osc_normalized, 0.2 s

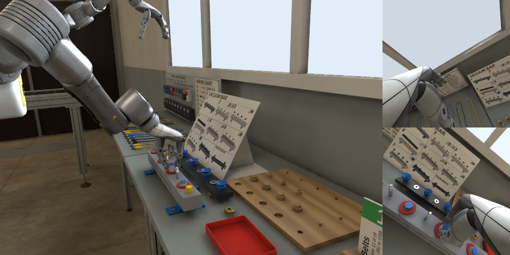R 488 -469 82, 0 0 -100, 98 -20 0, 7, tips 16 34 134, 17 64 135, 7 49 68, -12 46 60. L 674 -30 506, 0 0 -100, -100 0 0, 104, tips 9 10 133, 25 -112 135, 6 -113 135, -11 -113 131. Camera 85 -1242 415, 51 82 -24, 84 -54 -5

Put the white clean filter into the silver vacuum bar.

[-0.004, -0.003, -0.005, 0.000, 0.000, 0.000, 1.00, 0.000, 0.000, 0.000, -0.006, 0.003, 0.005, 0.000, 0.000, 0.000, 0.000, 0.000, 0.000, 0.000, 0.000, 0.000, 0.000, 0.000, 0.000, -1.00, 0.000, 0.000, 0.000, 0.000, 0.000, 0.000, 0.000, 0.000, 0.000, 0.000, 0.000, 0.000]
